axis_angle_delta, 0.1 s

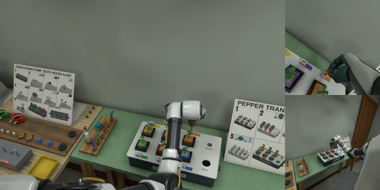R 565 -538 156, 5 -5 -100, 95 -32 6, 0, tips 15 41 124, 24 53 125, 6 54 125, -10 42 56, -22 42 51. Base. Camera -259 -368 997, 78 5 -63, 2 -100 -6

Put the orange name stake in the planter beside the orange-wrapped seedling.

position: 0.1 0.0 -0.4; thumb: 0.0 -0.1 0.0; index: 0.0 0.1 0.0; middle: 0.0 0.1 0.0; ring: 0.0 -0.1 0.0; little: 0.1 0.0 0.1
base: 0.0 0.0 0.0
